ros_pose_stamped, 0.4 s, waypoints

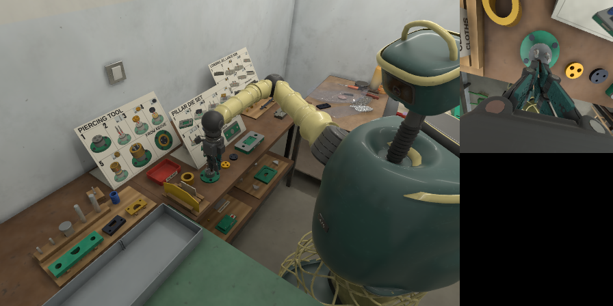R 477 -429 80, 0 0 -100, -74 -67 0, 5. Base. Camera 605 436 866, -17 -76 -63, -98 22 0
pose: {position: {x: 0.4769, y: -0.4293, z: 0.0804}, orientation: {x: -0.914, y: 0.406, z: 0.001, w: 0.000}}
gripper: {position: 0.0046}
base: {forward: 0.0000, left: 0.0000, turn_left: 0.000}

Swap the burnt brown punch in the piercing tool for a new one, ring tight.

pose: {position: {x: 0.4822, y: -0.4315, z: 0.1444}, orientation: {x: -0.914, y: 0.406, z: 0.001, w: -0.001}}
gripper: {position: 0.0000}
